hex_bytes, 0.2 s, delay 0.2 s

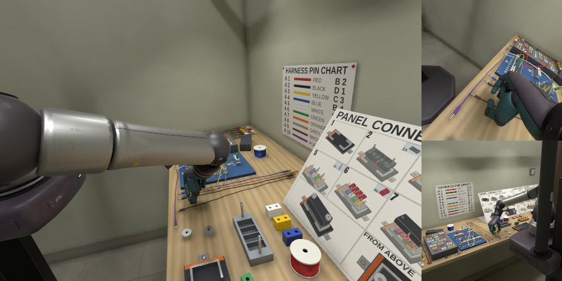R -111 377 506, -21 97 -8, -35 0 94, 5, tips 18 32 107, 18 61 108, 7 43 74, -10 40 66, -22 39 59. Base. Camera 405, -4 35 94, 99 12 0

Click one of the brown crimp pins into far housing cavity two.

80E8008017FD7FF80AF31800800800800800800800800800800800800800800800800800800
